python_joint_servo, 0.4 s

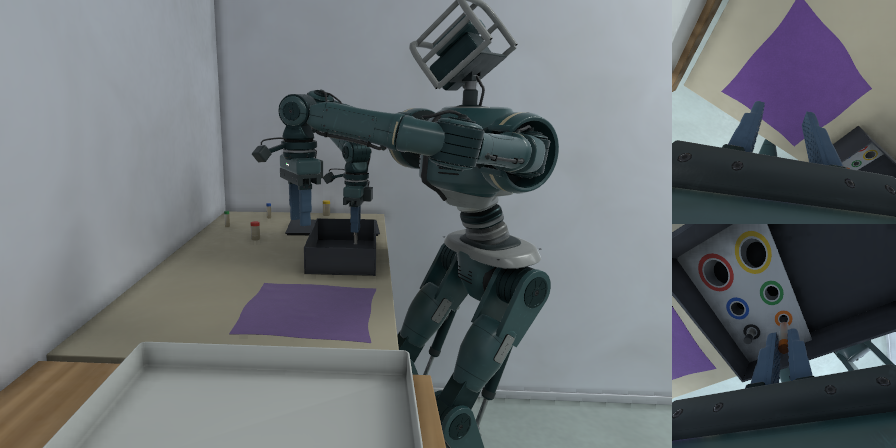R joints 113 37 -118 136 -86 68 -49, 296 -123 927, 0 0 -100, -62 -78 0, 11. L joints 98 26 -86 69 -86 100 -136, 560 158 1045, 0 0 -100, 0 -100 0, 45. Torso joints 380. Base. Camera 895 1083 1284, -39 -88 -25, -91 41 0
right.servo_j([1.974, 0.649, -2.059, 2.365, -1.509, 1.182, -0.847])
right.gripper.move(0.011)
left.servo_j([1.718, 0.460, -1.493, 1.212, -1.496, 1.749, -2.378])
left.gripper.move(0.045)
torso.move(0.380)
base.move(0.000, 0.000, 0.000)

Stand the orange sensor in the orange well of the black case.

right.servo_j([1.928, 0.632, -2.092, 2.356, -1.577, 1.156, -0.822])
right.gripper.move(0.000)
left.servo_j([1.717, 0.460, -1.493, 1.213, -1.496, 1.748, -2.378])
